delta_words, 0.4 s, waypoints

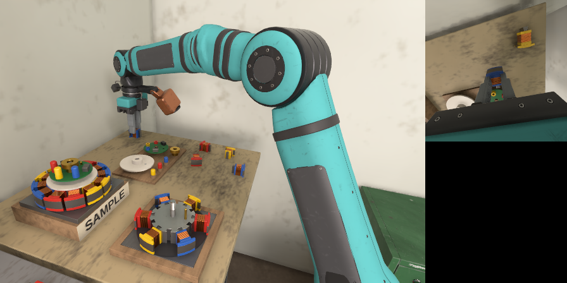R -256 342 819, 0 100 0, 33 0 94, 20. Base. Camera 408, 3 42 91, 100 -6 0

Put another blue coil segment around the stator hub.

R right 30 up 30 near 40 ccw 16 close 20 B500500500
